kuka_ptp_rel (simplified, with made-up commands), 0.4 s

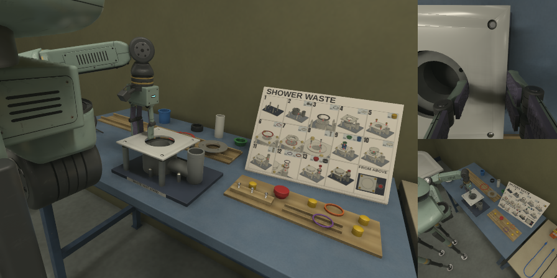R joints -86 103 67 122 67 102 139, 568 141 970, 0 0 -100, 0 100 0, 45. Torso joints 619. Base. Camera 40 -398 1252, 81 46 -37, 52 -85 7

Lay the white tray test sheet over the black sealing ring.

PTP_REL {A1 -0.08, A2 -0.61, A3 0.84, A4 0.62, A5 0.89, A6 -0.52, A7 -0.12}
GRIP(35.4)
